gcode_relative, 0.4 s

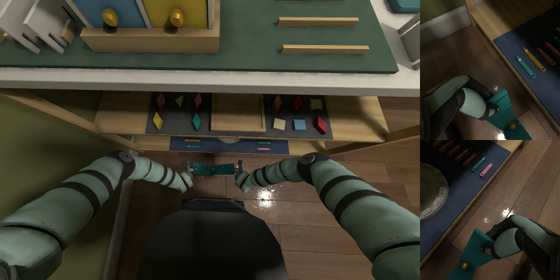R 401 -107 193, 31 62 -72, 2 -76 -65, 1, tips 13 32 104, 19 45 105, 3 46 105. L 400 106 192, 36 -60 -72, -3 -77 63, 1, tips 12 -32 104, 17 -45 105, 3 -46 104. Base. Camera 330 3 1017, 28 3 -96, 3 -100 -2

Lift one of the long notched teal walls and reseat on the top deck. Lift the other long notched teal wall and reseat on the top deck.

T1 G91 G1 X-0.3 Y0.0 Z19.1 A0.0 B0.0 C0.0 S0.0
T2 G91 G1 X-0.5 Y-0.9 Z18.3 A0.0 B0.0 C0.0 S0.0
